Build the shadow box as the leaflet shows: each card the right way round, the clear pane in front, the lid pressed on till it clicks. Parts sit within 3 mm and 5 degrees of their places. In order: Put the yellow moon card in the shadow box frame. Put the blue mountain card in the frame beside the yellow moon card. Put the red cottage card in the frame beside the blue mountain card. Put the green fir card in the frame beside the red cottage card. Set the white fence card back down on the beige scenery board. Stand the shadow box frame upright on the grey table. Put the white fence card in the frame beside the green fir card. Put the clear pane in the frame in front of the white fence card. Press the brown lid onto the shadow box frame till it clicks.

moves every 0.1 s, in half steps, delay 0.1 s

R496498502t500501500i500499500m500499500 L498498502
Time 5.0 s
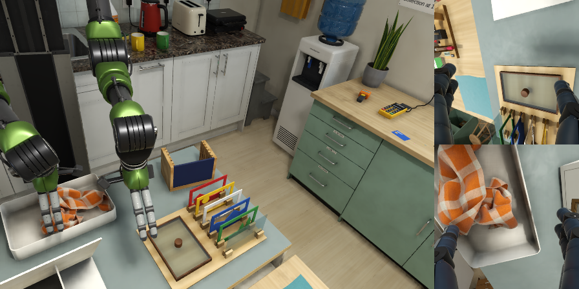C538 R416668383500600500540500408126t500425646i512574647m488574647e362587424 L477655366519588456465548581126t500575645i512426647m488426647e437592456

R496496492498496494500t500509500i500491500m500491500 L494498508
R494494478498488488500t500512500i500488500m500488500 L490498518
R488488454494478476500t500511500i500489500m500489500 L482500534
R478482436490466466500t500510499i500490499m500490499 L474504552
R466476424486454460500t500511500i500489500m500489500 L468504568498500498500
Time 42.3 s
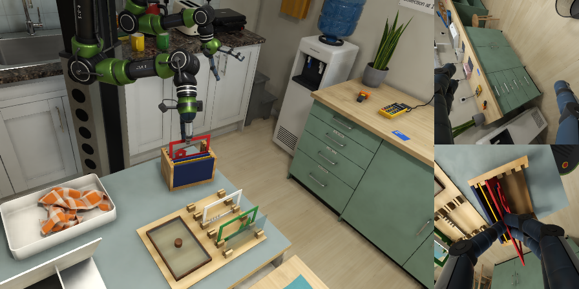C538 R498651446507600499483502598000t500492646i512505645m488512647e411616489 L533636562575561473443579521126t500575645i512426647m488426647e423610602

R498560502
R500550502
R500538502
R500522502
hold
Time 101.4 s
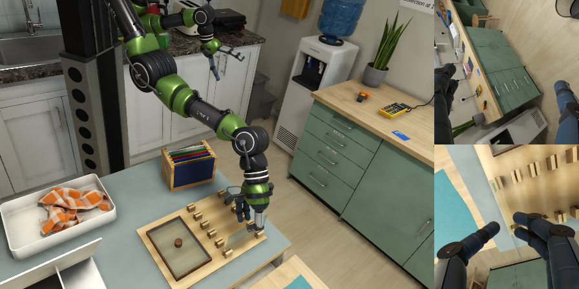C538 R544665379500600501462499593017t500482645i512517647m488517647e470595448 L533636562575561473443579521126t500575645i512426647m488426647e423610602

R496520502
hold
hold
hold
hold
Rt500512499i500486496m500492500
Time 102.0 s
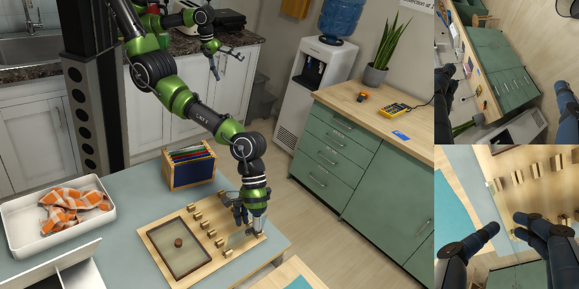C538 R544670379500600500461500592017t500482645i512517647m488517647e471595448 L533636562575561473443579521126t500575645i512426647m488426647e423610602

hold
Ri500488497
Rm500497500
Rt500505498i500494498m500496499
Rt500507498i500492497m500495499
Rt500509497i500489496m500493498
Rt500511496i500488495
Rt500512495i500486493m500492497
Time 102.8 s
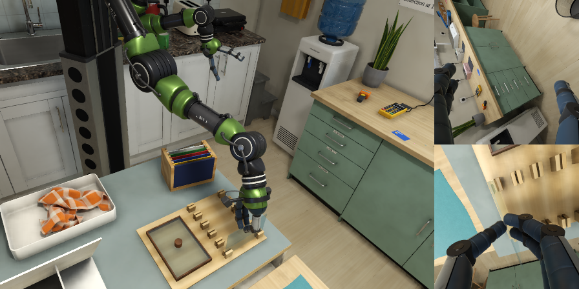C538 R544670379500600500461500592000t500492645i512504644m488510647e471595448 L533636562575561473443579521126t500575645i512426647m488426647e423610602

Rt500514493i500485491m500492496
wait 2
R498482504t500502499i500498499m500499500
R496466506t500503498i500497498
R498452510t500505497i500495497
R498448514500502500500t500507495i500493495m500497498
R494448528t500509495i500491494m500495497
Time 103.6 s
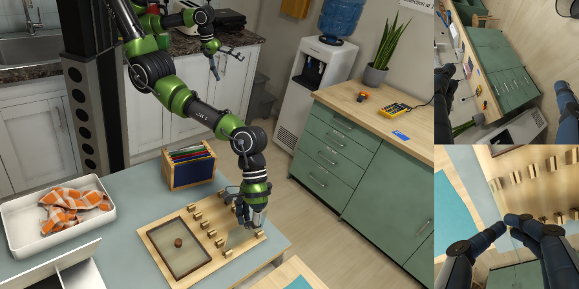C538 R544666380500600500461500592000t500492645i512505644m488511647e469596449 L533636562575561473443579521126t500575645i512426647m488426647e423610602

R486450546502504502500t500511495i500489494m500494497
R476450568502506504500
R468448582502508506500
R460446594504508506500
R454446600504508504500
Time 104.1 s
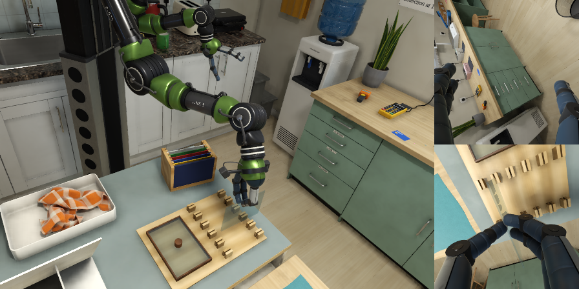C538 R540654391498600500465499594000t500493644i512504643m488511647e464602456 L533636562575561473443579521126t500575645i512426647m488426647e423610602

R448448604504508502500
R442452606504508502500
R434454610502508502500
R428454612498508500500
R422458612494508498500
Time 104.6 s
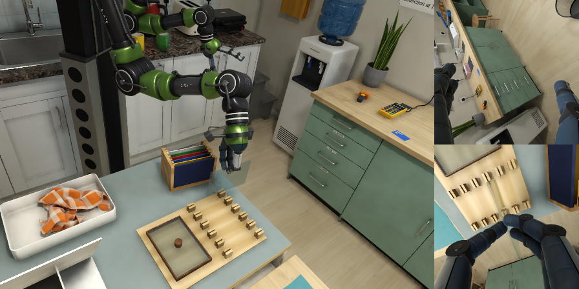C538 R528644413497600502470497595000t500493644i512504643m488511647e453610468 L533636562575561473443579521126t500575645i512426647m488426647e423610602

R420464614492510496500
R416474614494510494500
R416484614498510492500
R414488612502508492500
R414488610506508494500
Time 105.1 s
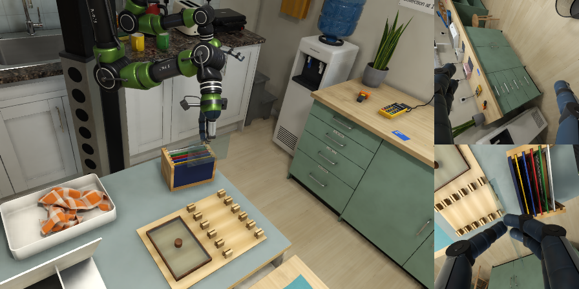C538 R513638433501600497476503597000t500493644i512504643m488511647e434616481 L533636562575561473443579521126t500575645i512426647m488426647e423610602

R412488600508506494500
R414492590508504494500
R428502570
R448512550506502498500
R472512526
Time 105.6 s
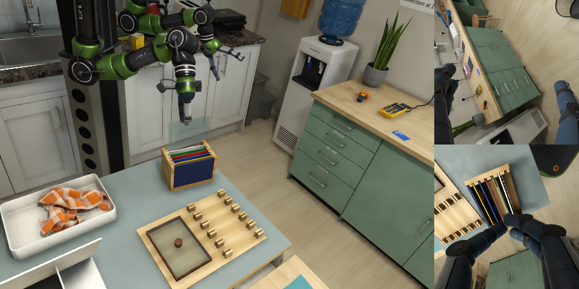C538 R494637454506600501480500598000t500493644i512504643m488511647e412616488 L533636563575561473443579521126t500575645i512426647m488426647e424610602

R488508512
hold
hold
hold
hold
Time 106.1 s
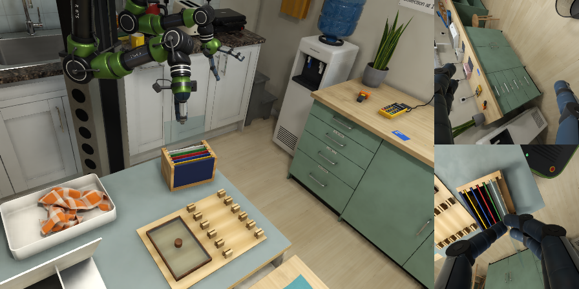C538 R492638456506600503481499598000t500493644i512504643m488511647e407616488 L533636562575561473443579521126t500575645i512426647m488426647e423610602

R498506502502500498500
R500514502504498496500
R500518502506498496500
R498518502
R498516502
R496516502
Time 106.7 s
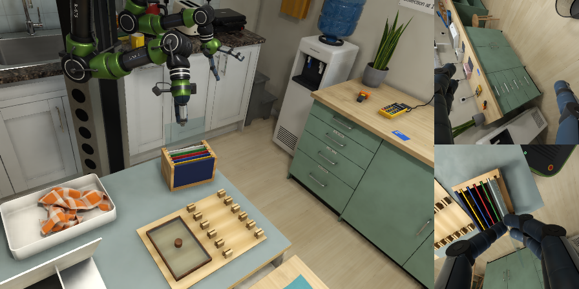C538 R492641457508600505480496598000t500493644i512504643m488511647e406615489 L533636562575561473443579521126t500575645i512426647m488426647e423610602

R494512500
R492510498
R494510496
R498510498
R502512500498500502500
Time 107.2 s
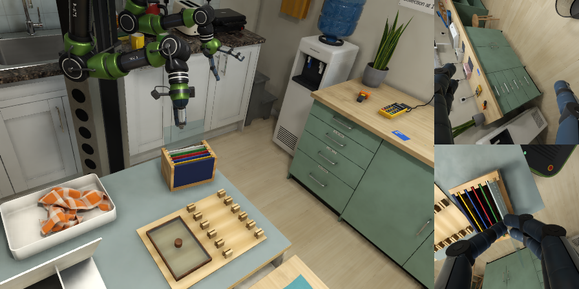C538 R492643457508600506480496598000t500493644i512504643m488511647e404615490 L533636562575561473443579521126t500575645i512426647m488426647e423610602

R504514502
R502510502498500502500
hold
hold
hold
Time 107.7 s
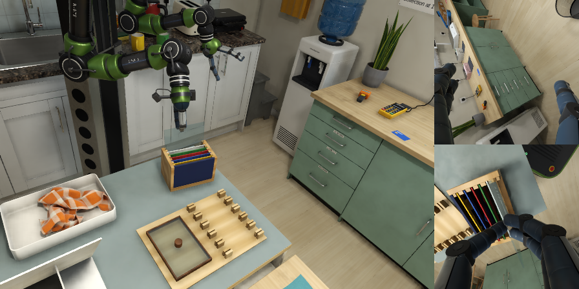C538 R492646457507600505480497598000t500493644i512504643m488511647e404615489 L533636562575561473443579521126t500575645i512426647m488426647e423610602

hold
hold
R498500500
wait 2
R502516500498500504500
R504532502498500506500
R506548504498500506500
R504556504498500504500
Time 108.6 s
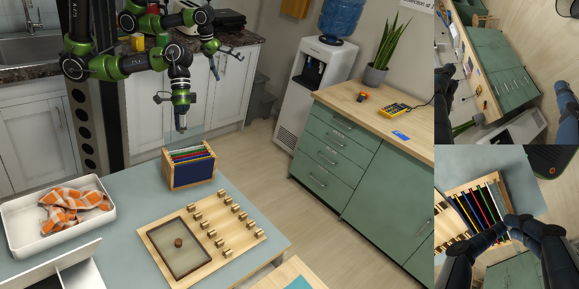C538 R492649457505600504480497598000t500493644i512505643m488511647e405615489 L533636563575561473443579521126t500575645i512426647m488426647e423610602

R500560502
R498560502
R498548502
R496536502
R496520502t500502500i500497500m500498500
